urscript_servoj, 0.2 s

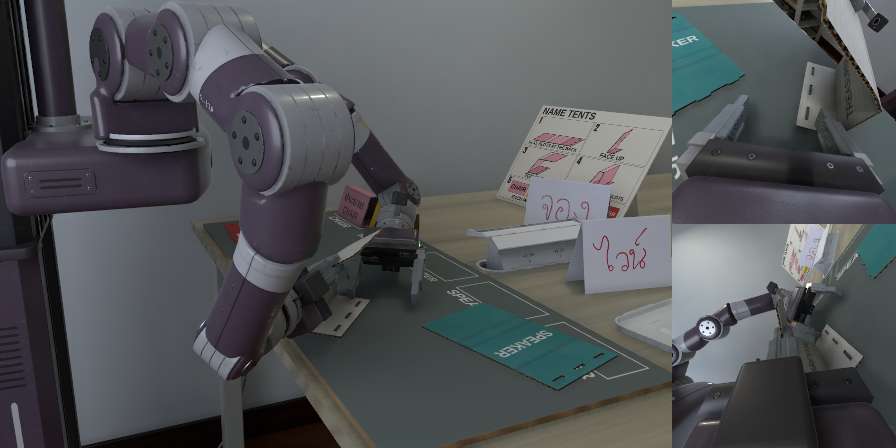R joints 70 89 14 111 -111 -83 27, 290 -214 113, 75 65 10, 40 -34 -85, 2. L joints -20 77 38 27 -118 -73 -142, 407 -138 31, -46 -73 -51, -84 54 -1, 94. Torso joints 730. Base. Camera 28 -977 400, 32 91 -27, 94 -33 0
servoj([1.2259, 1.5615, 0.2452, 1.9392, -1.9309, -1.4528, 0.4626]) # right
rq_move(250) # right
servoj([-0.3511, 1.3515, 0.6555, 0.4755, -2.0680, -1.2734, -2.4811]) # left
rq_move(1) # left
set_torso([0.730])
set_base([0.000, 0.000, 0.0000])

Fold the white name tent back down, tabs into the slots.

servoj([1.2121, 1.5652, 0.2261, 1.9276, -1.9023, -1.4567, 0.5940]) # right
rq_move(255) # right
servoj([-0.3525, 1.3499, 0.6610, 0.4751, -2.0658, -1.2652, -2.4916]) # left
